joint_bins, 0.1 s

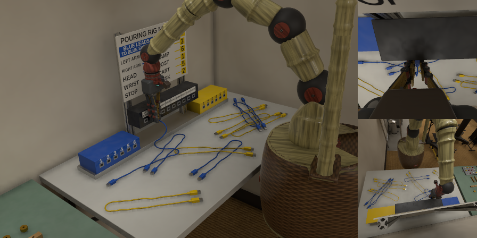R joints 6 30 22 80 0 47 10, 681 -63 151, 0 0 -100, -26 -97 0, 14. Torso joints 252. Base. Camera -66 1212 864, 40 -80 -44, -90 -42 -6

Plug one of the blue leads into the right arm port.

128 130 127 126 127 128 127 15 128 128 128 128
